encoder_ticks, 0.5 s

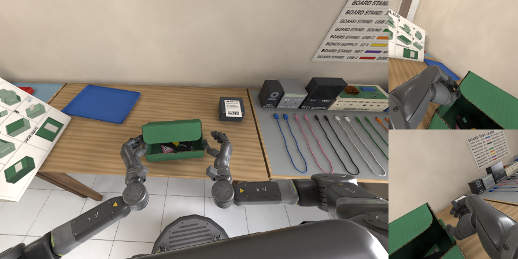R joints 27 39 -86 116 -58 -92 165, 415 -132 891, 88 37 -29, 45 -83 32, 27, tips 15 26 124, 21 68 125, 4 68 125, -13 67 122, -27 69 110. L joints 16 38 -65 113 -61 -71 160, 449 131 897, 85 -45 -28, -52 -79 -33, 1, tips 18 -35 125, 22 -55 127, 4 -49 124, -12 -46 121, -28 -49 109. Torso joints 328. Base. Head -9 51. Camera 73 -12 1412, 60 -10 -79, -16 -99 0
2359,2491,1075,3363,1387,1004,3920,27,15,26,124,21,68,125,4,68,125,-13,67,122,-27,69,110,2226,2475,1310,3336,1351,1235,3863,1,18,-35,125,22,-55,127,4,-49,124,-12,-46,121,-28,-49,109,328,0,0,2048,1944,2633

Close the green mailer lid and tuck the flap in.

2382,2534,1075,3413,1438,1048,3869,40,15,19,124,21,75,125,4,75,125,-13,75,122,-27,78,110,2227,2477,1309,3337,1352,1237,3862,0,18,-41,123,21,-46,124,4,-49,124,-12,-46,121,-28,-50,109,328,0,0,2048,1945,2633
